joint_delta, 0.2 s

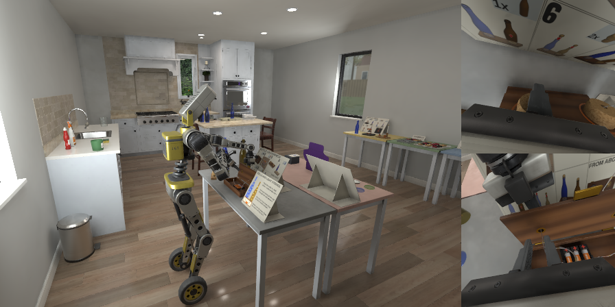R joints 34 -7 -66 87 -13 -89 -114, 463 97 138, 70 0 -71, 0 -100 0, 24. L joints 69 3 -69 27 76 -85 -158, 560 88 96, -17 -17 -97, 3 -98 17, 0. Torso joints 447. Base. Camera -366 -1578 777, 40 88 -26, 91 -42 0

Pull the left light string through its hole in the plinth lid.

R501497498526499471495500 L533457507406502495455500
